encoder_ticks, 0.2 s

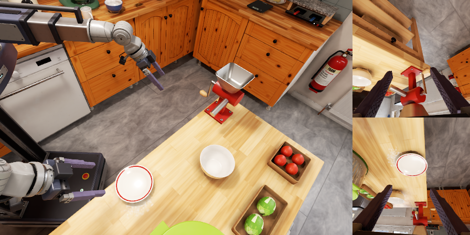R joints 23 3 10 31 -69 -59, 554 -260 193, 52 30 -80, -51 86 -1, 80. L joints 0 57 81 0 -56 0, 721 170 186, 56 0 -83, 0 100 0, 80. Torso joints 809. Camera 738 -451 746, 7 60 -79, 100 0 8
2309,3,10,2399,1265,1371,80,2049,57,81,2050,1409,2046,80,809

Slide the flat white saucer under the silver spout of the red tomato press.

2309,4,10,2400,1265,1370,80,2049,57,81,2050,1411,2046,80,782
